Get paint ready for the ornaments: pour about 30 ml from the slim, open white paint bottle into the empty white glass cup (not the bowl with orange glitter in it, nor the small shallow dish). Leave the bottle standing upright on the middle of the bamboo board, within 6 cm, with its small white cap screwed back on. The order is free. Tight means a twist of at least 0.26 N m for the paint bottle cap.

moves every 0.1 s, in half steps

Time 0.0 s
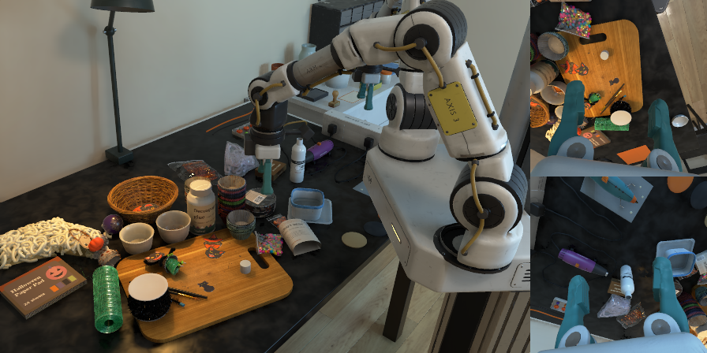C531 R577640594500600500508500400072e584542532 L504637474501600499507499400072e562547437

R501498499 L501498499
hold
Re484500499
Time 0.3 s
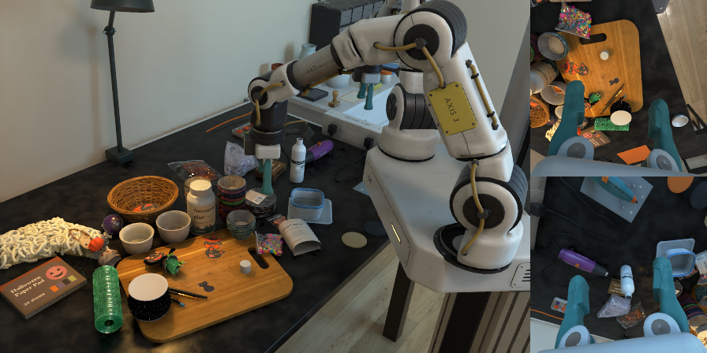C531 R577640594500600500508500400072e584542532 L504637474501600499507499400072e562547437

Re473502499
R500498497e473502499
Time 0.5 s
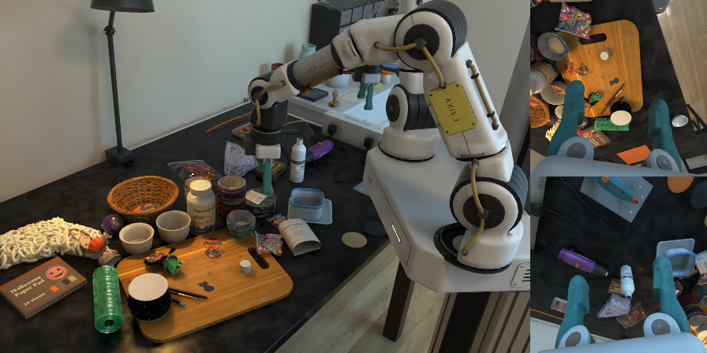C531 R577640594500600500508500400072e581542531 L504637474501600499507499400072e562547437

Re473502499
Re472502500
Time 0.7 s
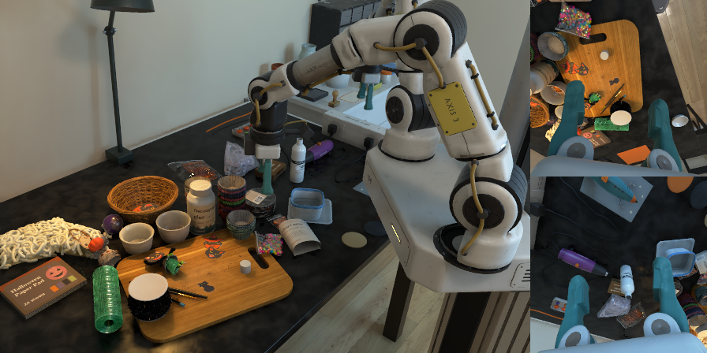C531 R577640594500600500508500400072e578542531 L504637474501600499507499400072e562547437

Re470504499
Re467506499
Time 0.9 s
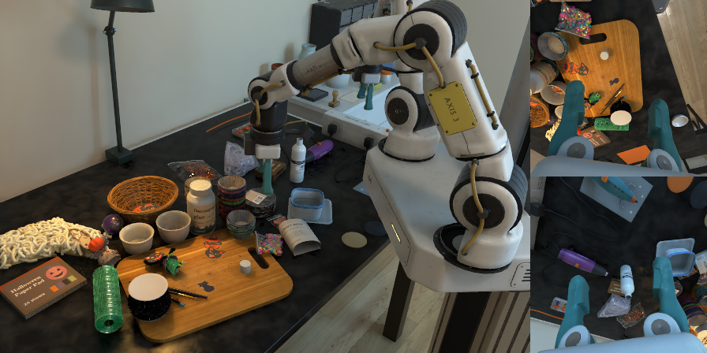C531 R577640594500600500508500400072e575542531 L504637474501600499508499400072e562547437

Re465508499
R499500499500498500500e465508499
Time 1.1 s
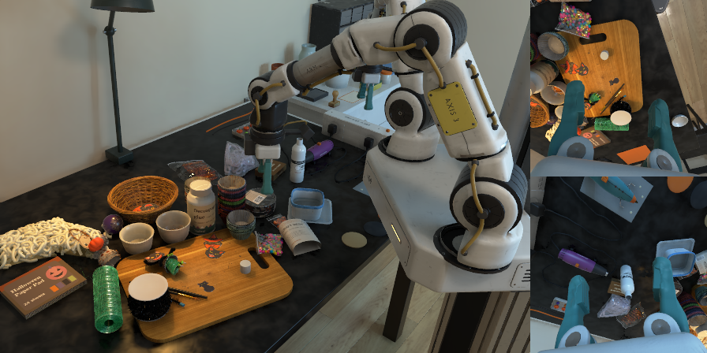C531 R577640594500600500508500400072e572543531 L504637474501600499508499400072e562547437

R487506496503488500500e476506499
R472514495506472500500
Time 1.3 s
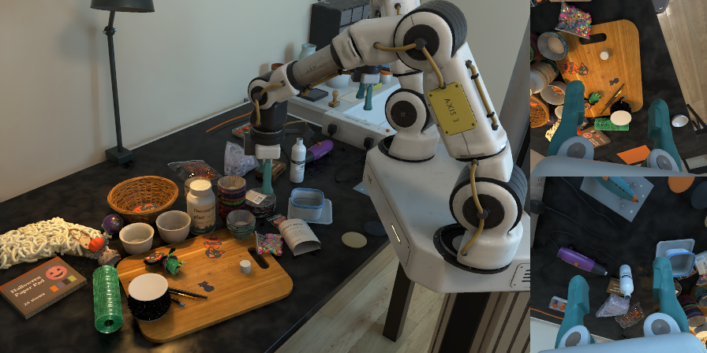C531 R576640594500600500511500401072e569544530 L504637474501600499508499400072e562547437

R450526491514452497500
R433536488523436494500
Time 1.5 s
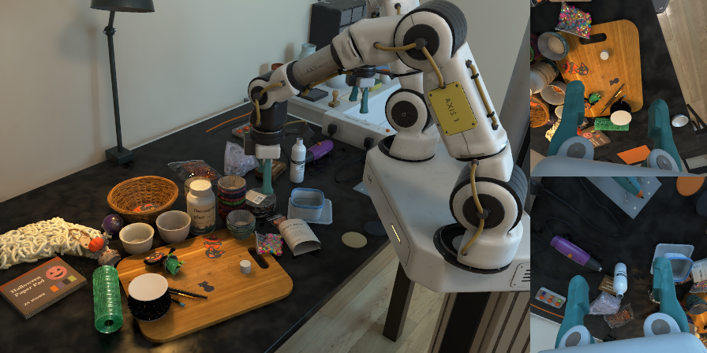C531 R571643593500600505528504404072e568543530 L504637474501600499508499400072e562547437

R433538488534432491500
R439538488539434488500
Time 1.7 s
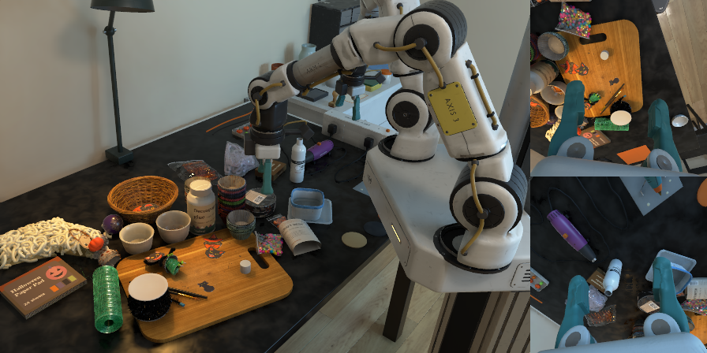C531 R564648592501599516551513415072e567543528 L504637474501600499508499400072e562547437

R446538489545438485500
R452538489548442483500
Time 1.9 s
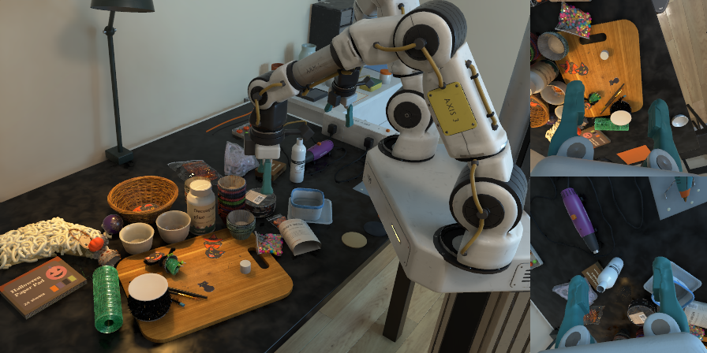C531 R558652591501595531569522431072e565543526 L504637474501600499508499400072e562547437

R457536489548448480500
R460534489549450478500
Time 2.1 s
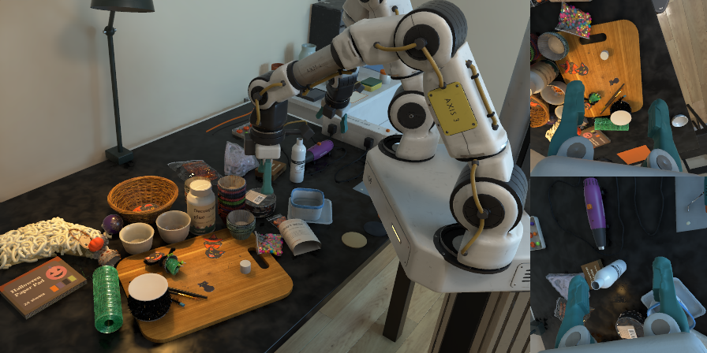C531 R554657590500588547583526450072e558546524 L504637474501600499508499400072e562547437

R460534489549450475500e385562463
R459538488549448473500e379586455
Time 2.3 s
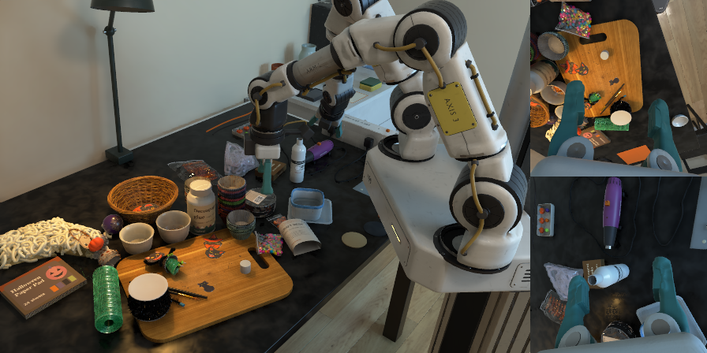C531 R549661589498579562592525471072e546552520 L504637474501600499508499400072e562547437

R459546485545444468500e381612447
R457556483541442464500e392632439
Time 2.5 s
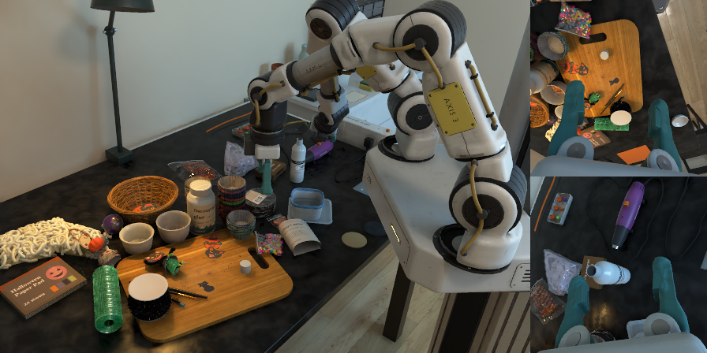C531 R545666588493568573598517494072e533563515 L504637474501600499508499400072e562547437

R459560479542444468500e410652434
R466560478542450480500e437658436
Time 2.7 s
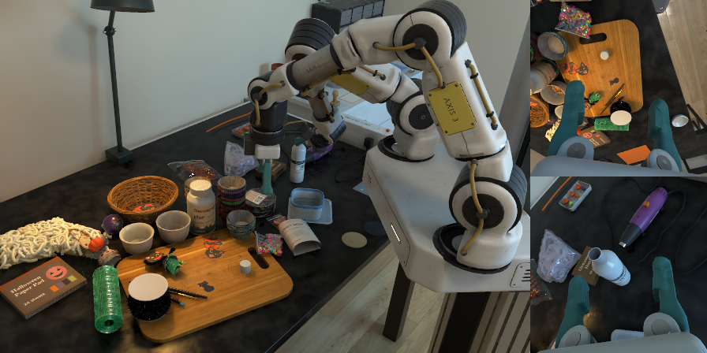C531 R540672587485558580599504516072e524578508 L504637474501600499508499400072e562547437

R474554480541462495500e461650451
R484542485535474510500
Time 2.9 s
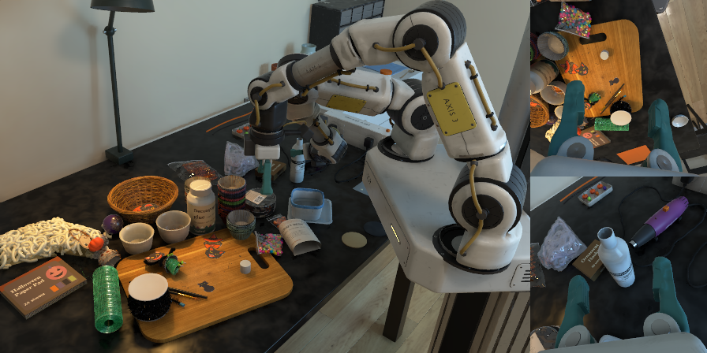C531 R537678585474546585595497531072e519594502 L504637474501600499508499400072e562547437

R494526489524484512500
R500514492513492510500
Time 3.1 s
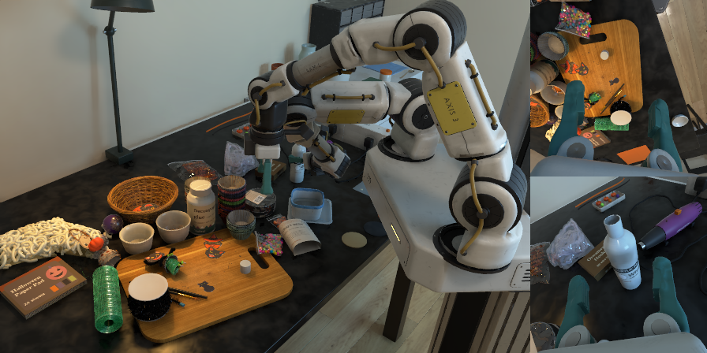C531 R536681584468538587593498536072e518603500 L504637474501600499508499400072e562547437

hold
hold
